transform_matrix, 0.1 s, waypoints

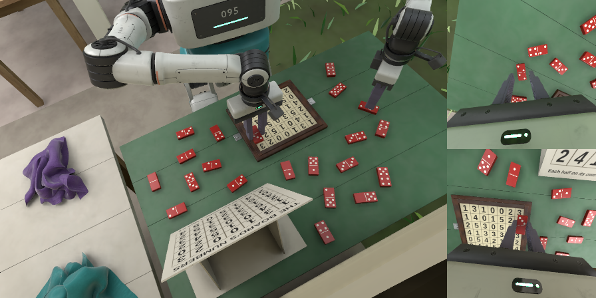R 413 -20 844, -1 -1 -100, 12 -99 1, 26. L 413 342 832, 0 0 -100, 70 -72 0, 41. Base. Camera 834 -146 1574, -48 3 -88, 27 96 -12
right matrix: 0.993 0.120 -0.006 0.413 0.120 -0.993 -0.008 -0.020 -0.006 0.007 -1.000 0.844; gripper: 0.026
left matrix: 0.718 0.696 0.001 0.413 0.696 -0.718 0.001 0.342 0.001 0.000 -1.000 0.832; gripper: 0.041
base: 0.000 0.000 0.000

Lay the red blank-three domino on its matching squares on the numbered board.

right matrix: 0.985 0.172 0.004 0.419 0.172 -0.985 0.001 -0.007 0.004 0.000 -1.000 0.838; gripper: 0.000
left matrix: 0.718 0.696 -0.001 0.413 0.696 -0.718 0.003 0.342 0.002 -0.003 -1.000 0.832
base: -0.001 0.000 0.000
